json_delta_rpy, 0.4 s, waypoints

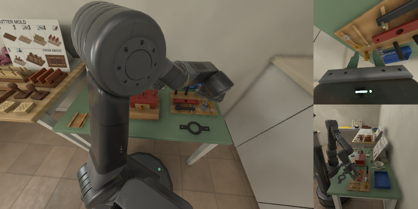R -188 -572 82, 1 -55 -83, 100 0 0, 42. Base. Head -61 50. Camera -135 -69 525, 31 -56 -77, -88 -48 0

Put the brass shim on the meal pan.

{"arm": {"position": {"x": -33.5, "y": -37.8, "z": -10.7}, "rotation": {"roll": -3.5, "pitch": 0.4, "yaw": -5.4}}, "base": {"forward": -0.1, "left": -0.2, "turn_left": 0.0}}
